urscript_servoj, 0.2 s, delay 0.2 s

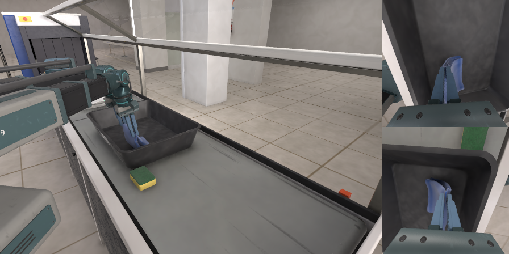R joints 7 81 79 -5 -83 -52, 633 -263 123, 11 -11 -99, -70 70 -15, 7. L joints -25 161 163 3 -81 -110, 733 -165 123, 11 -11 -99, 70 -70 16, 4. Torso joints 620. Camera -139 -611 529, 90 13 -42, 13 -99 -1
servoj([0.1188, 0.081, 0.079, -0.0957, -1.4491, -0.9010]) # right
rq_move(234) # right
servoj([-0.4389, 0.161, 0.163, 0.0568, -1.4180, -1.9220]) # left
rq_move(243) # left
set_torso([0.620])

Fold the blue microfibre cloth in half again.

rq_move(235) # right
servoj([-0.4389, 0.160, 0.162, 0.0568, -1.4167, -1.9220]) # left
rq_move(242) # left
set_torso([0.668])
